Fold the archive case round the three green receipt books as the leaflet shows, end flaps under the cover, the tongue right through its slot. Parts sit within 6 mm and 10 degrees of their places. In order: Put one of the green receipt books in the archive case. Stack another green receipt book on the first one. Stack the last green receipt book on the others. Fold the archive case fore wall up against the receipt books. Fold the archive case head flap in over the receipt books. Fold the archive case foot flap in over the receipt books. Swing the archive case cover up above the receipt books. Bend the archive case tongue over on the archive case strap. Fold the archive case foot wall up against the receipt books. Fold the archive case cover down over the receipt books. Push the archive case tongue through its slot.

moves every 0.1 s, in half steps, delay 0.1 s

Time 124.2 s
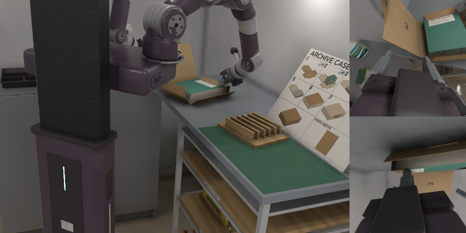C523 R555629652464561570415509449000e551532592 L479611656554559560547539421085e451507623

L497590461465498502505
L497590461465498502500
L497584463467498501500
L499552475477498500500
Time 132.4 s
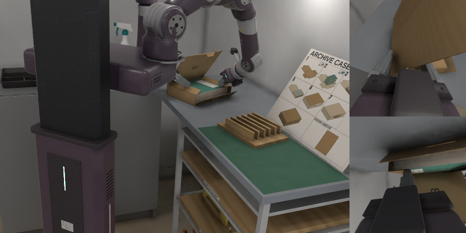C523 R555629652464561570415509449000e551532592 L513625645566557549552513415079e469524613

L498502492502504501500
L500500494
hold
L498502494
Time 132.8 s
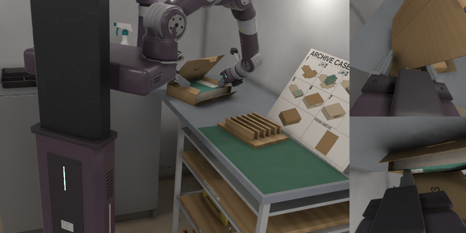C523 R555629652464561570415509449000e551532592 L514625645566557549551515415076e469524613

hold
L499502496501502502496
hold
L497502497
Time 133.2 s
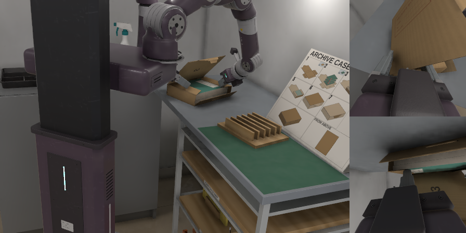C523 R555629652464561570415509449000e551532592 L514625644566557549550515415073e469524612

hold
hold
hold
hold
L489498493493508496500
